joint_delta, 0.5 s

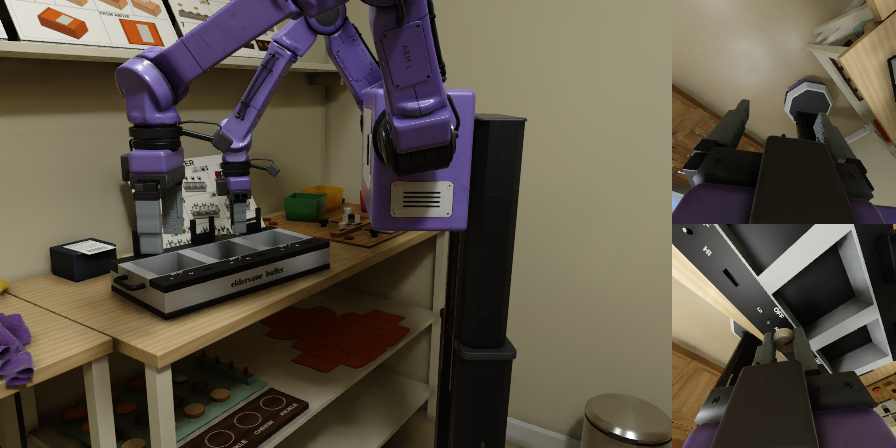R joints 154 -13 9 121 23 -37 -9, 417 -169 156, -1 -1 -100, 34 -94 1, 28. L joints 168 35 2 114 -21 -71 37, 440 340 270, 0 0 -100, 0 -100 0, 94. Torso joints 841. Base. Camera 209 1099 472, -2 -97 -24, -100 2 1

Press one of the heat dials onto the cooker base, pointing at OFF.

R424486536482460579520472 L500501499501498502499500 T501 B500500500
